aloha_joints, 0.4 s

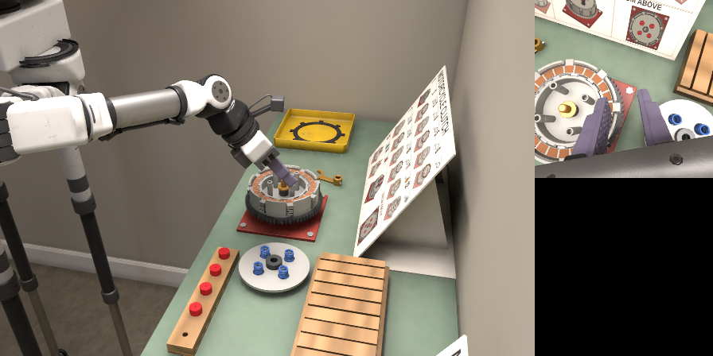R joints 73 107 -88 135 -105 53 40, 699 26 154, 56 23 -80, 52 -85 12, 30. Torso joints 643. Base. Camera 895 -813 685, -23 82 -53, 97 25 -3
[1.282, 1.861, -1.534, 2.365, -1.838, 0.919, 0.691, 0.27, 0.643, 0.000, 0.000, 0.000]

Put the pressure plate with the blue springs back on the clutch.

[1.209, 1.897, -1.515, 2.088, -1.382, 1.235, -0.280, 0.40, 0.642, 0.000, 0.000, 0.000]
